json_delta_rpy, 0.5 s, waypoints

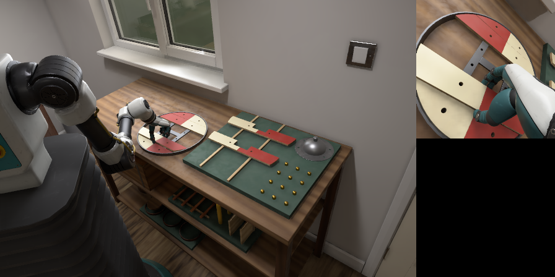R 456 -329 23, -10 15 -98, 63 -76 -18, 52, tips 15 13 125, 24 80 125, 6 80 126, -10 43 56, -22 42 51. Base. Camera -659 -458 814, 79 -7 -60, -17 -98 -11

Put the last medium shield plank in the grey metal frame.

{"arm": {"position": {"x": 0.6, "y": -0.6, "z": -0.2}, "grip": 0.63, "thumb": {"thumb_x": 0.0, "thumb_y": -4.4, "thumb_z": 0.0}, "index": {"index_x": 0.0, "index_y": 3.6, "index_z": 0.0}, "middle": {"middle_x": 0.0, "middle_y": 3.6, "middle_z": 0.0}, "ring": {"ring_x": 0.0, "ring_y": -1.0, "ring_z": 4.5}, "little": {"little_x": 0.5, "little_y": -1.5, "little_z": 3.0}}, "base": {"forward": -0.1, "left": 0.1, "turn_left": 0.0}}
